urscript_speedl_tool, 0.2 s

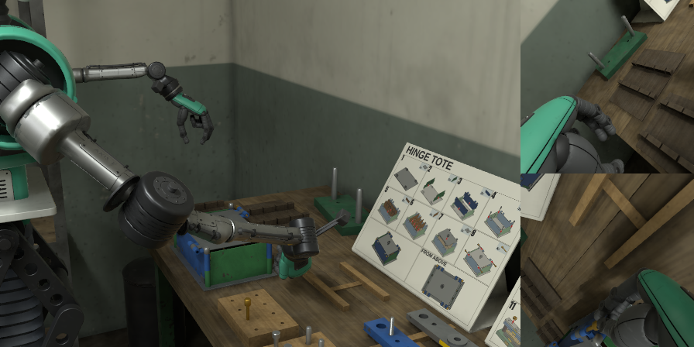R 50 584 1292, -40 5 91, 33 94 9, 0, tips 15 44 124, 23 52 125, 6 50 125, -10 40 63, -21 39 57. L -192 461 1764, 0 100 0, -100 0 0, 31, tips 15 -24 124, 23 -70 125, 6 -70 125, -10 -40 66, -21 -39 60. Base. Camera 664, 0 31 95, 100 0 0

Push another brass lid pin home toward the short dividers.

speedl(in_tool([0.002, 0.000, 0.039, 0.00, 0.00, 0.00]), a=5) # right
rq_move(255) # right
set_thumb([-0.001, -0.024, 0.009]) # right
set_index([0.003, 0.006, 0.002]) # right
set_middle([0.001, 0.005, 0.002]) # right
set_ring([0.000, 0.000, -0.006]) # right
set_little([0.002, 0.000, -0.006]) # right
speedl(in_tool([0.000, 0.000, 0.000, 0.00, 0.00, 0.00]), a=5) # left
rq_move(174) # left
set_thumb([0.000, 0.000, 0.000]) # left
set_index([0.000, 0.000, 0.000]) # left
set_middle([0.000, 0.000, 0.000]) # left
set_ring([0.000, 0.000, 0.000]) # left
set_little([0.000, 0.000, 0.000]) # left
set_base([0.000, 0.000, 0.00])
